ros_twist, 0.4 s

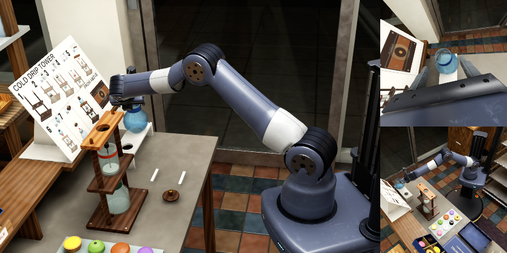R 439 -622 208, -18 -72 -67, -97 25 0, 78. Base. Camera 583 888 1031, -19 -82 -53, -96 27 -7

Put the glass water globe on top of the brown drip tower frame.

twist: {linear: {x: -0.014, y: -0.045, z: -0.038}, angular: {x: 0.00, y: 0.00, z: 0.00}}
gripper: {position: 0.078}
cmd_vel: {linear: {x: 0.000, y: 0.000}, angular: {z: 0.000}}
